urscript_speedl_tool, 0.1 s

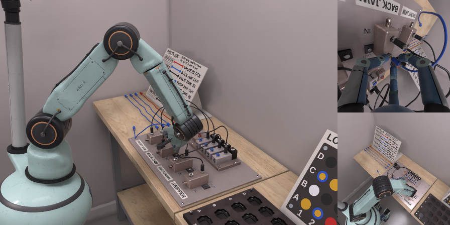R 9 682 1157, -19 62 76, -5 -78 63, 26, tips 0 -21 147, 19 10 147, -19 10 146. Camera 755, -1 44 90, 100 2 0

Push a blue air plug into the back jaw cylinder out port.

speedl(in_tool([0.002, 0.008, 0.001, 0.44, -0.11, 0.07]), a=5)
rq_move(210)
set_thumb([0.000, 0.000, 0.000])
set_index([0.000, 0.000, 0.000])
set_middle([0.000, 0.000, 0.000])
